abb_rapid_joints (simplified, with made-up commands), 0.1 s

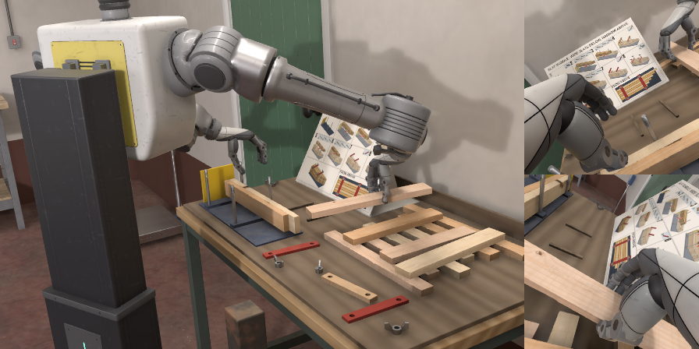R joints 31 62 -46 94 87 -44 -25, 611 -350 104, -6 7 -100, 65 76 1, 44, tips 14 20 134, 25 80 135, 7 81 135, -11 80 131. L joints 32 41 -66 121 5 -52 63, 540 22 176, 15 -27 -95, -83 49 -27, 55, tips 13 -15 134, 24 -86 136, 6 -87 136, -12 -87 131. Torso joints 889. Base. Camera -905 -997 716, 79 54 -31, 54 -84 -8
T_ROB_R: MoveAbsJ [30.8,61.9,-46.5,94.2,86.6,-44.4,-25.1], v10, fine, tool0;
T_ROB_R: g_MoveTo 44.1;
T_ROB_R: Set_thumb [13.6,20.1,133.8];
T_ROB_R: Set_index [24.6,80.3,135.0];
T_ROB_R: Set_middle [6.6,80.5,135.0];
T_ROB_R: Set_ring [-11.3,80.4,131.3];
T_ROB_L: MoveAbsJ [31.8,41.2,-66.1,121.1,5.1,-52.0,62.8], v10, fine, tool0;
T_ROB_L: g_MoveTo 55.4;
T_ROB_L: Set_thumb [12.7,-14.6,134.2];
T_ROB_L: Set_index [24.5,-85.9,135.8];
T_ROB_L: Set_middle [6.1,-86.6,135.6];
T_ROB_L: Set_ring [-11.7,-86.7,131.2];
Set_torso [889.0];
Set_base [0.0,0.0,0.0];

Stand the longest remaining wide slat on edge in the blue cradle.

T_ROB_R: MoveAbsJ [23.9,63.0,-43.7,105.4,61.9,-40.2,8.2], v500, fine, tool0;
T_ROB_R: g_MoveTo 29.5;
T_ROB_R: Set_thumb [16.4,54.1,123.8];
T_ROB_R: Set_index [23.8,62.2,130.9];
T_ROB_R: Set_middle [6.0,70.1,132.1];
T_ROB_R: Set_ring [-11.2,75.4,130.7];
T_ROB_L: MoveAbsJ [42.2,35.3,-67.3,120.7,18.9,-67.9,66.6], v500, fine, tool0;
T_ROB_L: g_MoveTo 56.1;
T_ROB_L: Set_thumb [12.7,-14.3,134.2];
T_ROB_L: Set_index [24.5,-86.1,135.8];
T_ROB_L: Set_middle [6.0,-86.5,135.5];
T_ROB_L: Set_ring [-11.6,-86.7,131.2];
